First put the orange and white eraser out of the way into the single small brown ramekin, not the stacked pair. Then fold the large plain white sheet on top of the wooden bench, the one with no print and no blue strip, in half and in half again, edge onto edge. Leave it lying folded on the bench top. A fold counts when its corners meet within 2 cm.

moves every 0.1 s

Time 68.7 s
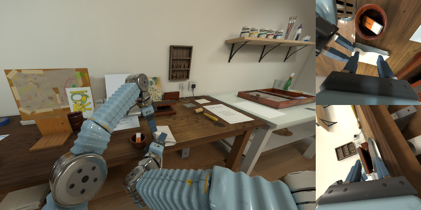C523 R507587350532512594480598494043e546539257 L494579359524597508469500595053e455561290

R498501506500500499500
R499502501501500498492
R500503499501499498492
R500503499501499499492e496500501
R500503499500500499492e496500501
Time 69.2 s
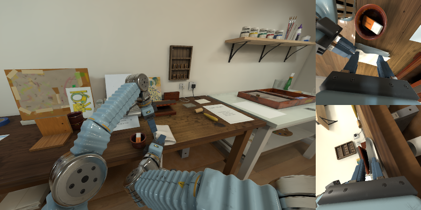C523 R507589351532511594482598495019e542539255 L494579359524597508469500595053e455561290

R500502499500500499492
R500500499500500499492
R500499499500500500494
R500499499500500500496
R500499499500500500497
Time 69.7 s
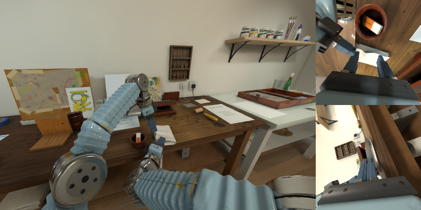C523 R506590351532510594483598495002e541539255 L494579359524597508469500595053e455561290

R500499499500500500497
hold
hold
R500498499
R500497499
R502494497499498506500
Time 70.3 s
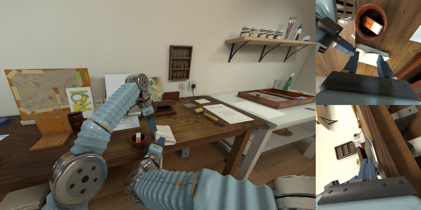C523 R506590351532511594483598495002e541539255 L494579359524597508469500595053e455561290

R504491495498495511500e553502532
R505492495497494514500e574510564
R504494496498494513500e572525589
R504493496498494513500e561537588
R505492495498494513500e547539566
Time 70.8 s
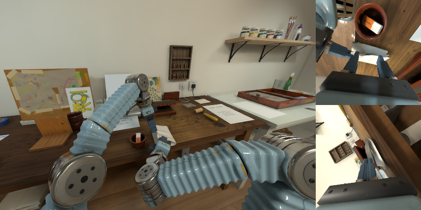C523 R508587348517522596462591486002e572548287 L494579359524597508469500595053e454561289

R508490494498495514500
R508490494498495514500
R506492495498496511500
R503495497499498506500
hold
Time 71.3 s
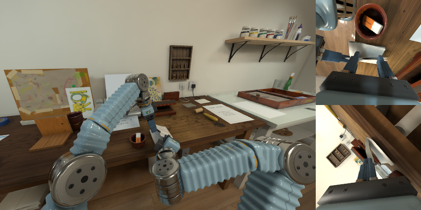C523 R511584347507528596448583480002e585562302 L494579359524597508469500595053e454561289

hold
hold
hold
L497511500498500507500
L494524502496500514500
L494531502495500517500
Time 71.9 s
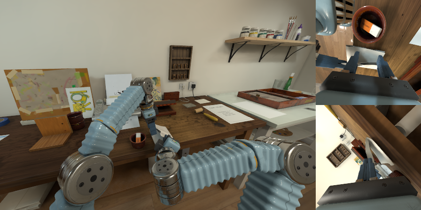C523 R511584347507527596448583480002e586562301 L493585359513599504469500595053e457563291

L494529502495500516500
L497524500496500512500
L500521500497500509500
L500517499
R499498499500500500512 L500514499
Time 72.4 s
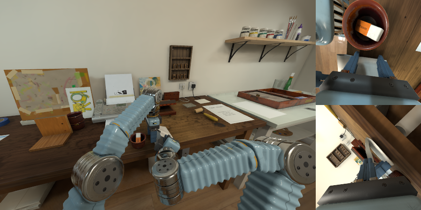C523 R511584347507527596448583480002e585561301 L492596360497600499469500595053e462567294

R500497499 L499507499
R501496499500500500524 L499502499500500500500
R502496500
R502495501
R500497503499503499500
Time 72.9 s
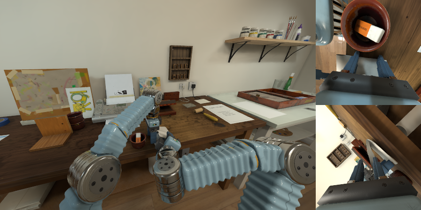C523 R512583347507528596448583480028e586562302 L492597360497600499469500595053e461566293

R499500506498506498500
R497501507498508497500e482480483 L500501499500500500497
R498501508498508497500e481477478 L500501499500500500490
R498501507497508497500e478476473
R498501507497507498492e478478473 L499501500500500501509
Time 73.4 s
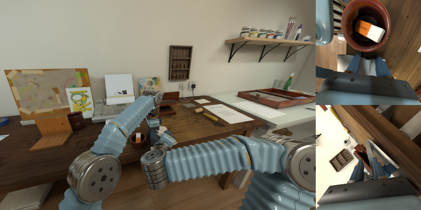C523 R511584352521531593449585483028e578553293 L492597360497600499469500595044e461566293

R498501503499505499500
R498501500500502500492
R497502498
R497502498500499500494
hold
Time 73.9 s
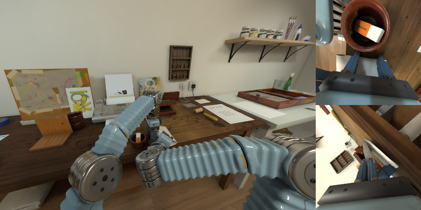C523 R510585352524531592449585484006e573548287 L492597360497600499469500595052e462566293

R499499499500500500497
hold
hold
hold
hold
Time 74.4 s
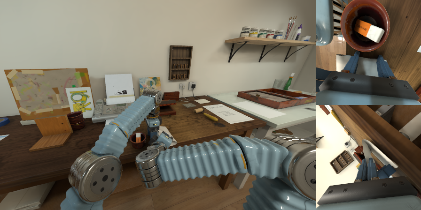C523 R510586352524531592449585484006e572548287 L492597360496600499469500595052e462566293

hold
hold
hold
hold
hold
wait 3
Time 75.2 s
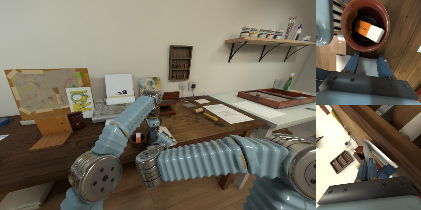C523 R510586352524531592449585484006e573548287 L492597360496600499469500595052e462566293

hold
hold
hold
hold
hold
hold
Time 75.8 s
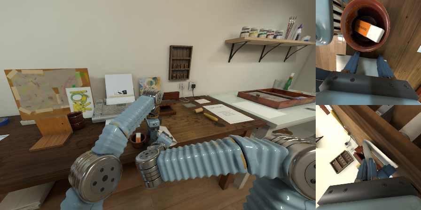C523 R510586352524531592449585484006e573548287 L492597360496600499469500595052e462566293

hold
hold
hold
hold
hold
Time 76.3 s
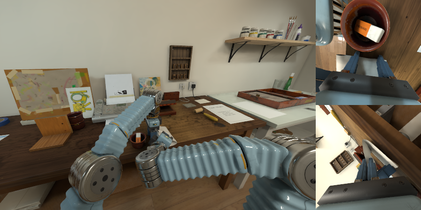C523 R510586352524531592449585484006e573548287 L492597360496600499469500595052e462566293

hold
hold
hold
hold
hold
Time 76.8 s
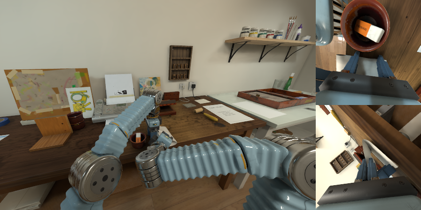C523 R510586352524531592449585484006e573548287 L492597360496600499469500595052e462566293

hold
hold
hold
hold
hold
hold
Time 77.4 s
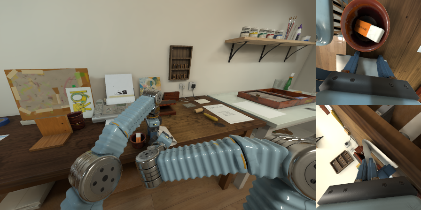C523 R510586352524531592449585484006e573548287 L492597360496600499469500595052e462566293

hold
hold
hold
hold
hold
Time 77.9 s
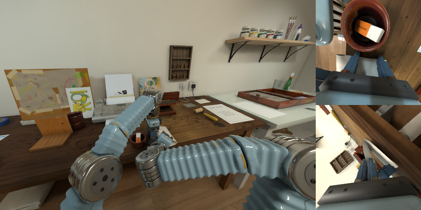C523 R510586352524531592449585484006e573548287 L492597360496600499469500595052e462566293

hold
hold
hold
hold
hold
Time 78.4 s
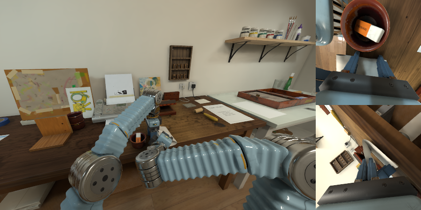C523 R510586352524531592449585484006e573548287 L492597360496600499469500595052e462566293

hold
hold
hold
hold
hold
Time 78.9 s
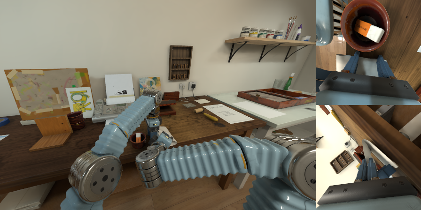C523 R510586352524531592449585484006e573548287 L492597360496600499469500595052e462566293

hold
hold
hold
hold
hold
hold
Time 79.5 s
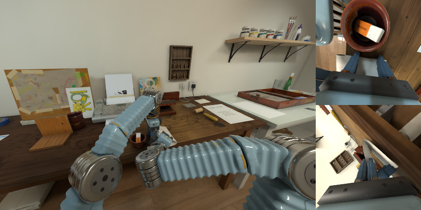C523 R510586352524531592449585484006e573548287 L492597360496600499469500595052e462566293

hold
hold
hold
hold
hold
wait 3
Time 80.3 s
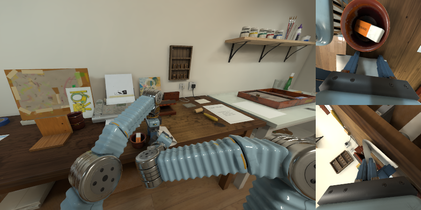C523 R510586352524531592449585484006e573548287 L492597360496600499469500595052e462566293

hold
hold
hold
hold
hold
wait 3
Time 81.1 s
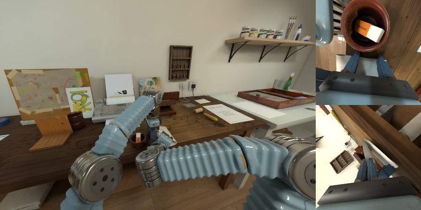C523 R510586352524531592449585484006e573548287 L492597360496600499469500595052e462566293

hold
hold
R505503501503500491500
R510507503506500481500
R512509503508500475500
R511509502508500475500e446477436
